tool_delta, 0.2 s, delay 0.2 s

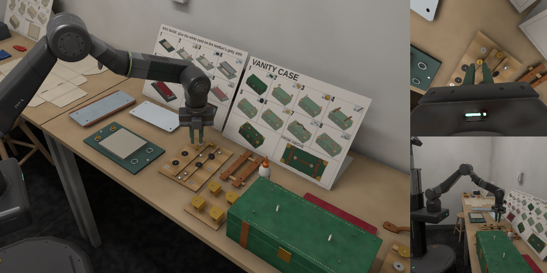R -29 780 929, -1 100 0, 100 0 7, 16. Base. Camera 834, 0 64 77, 100 0 0

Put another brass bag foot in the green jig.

R499504505499500500500
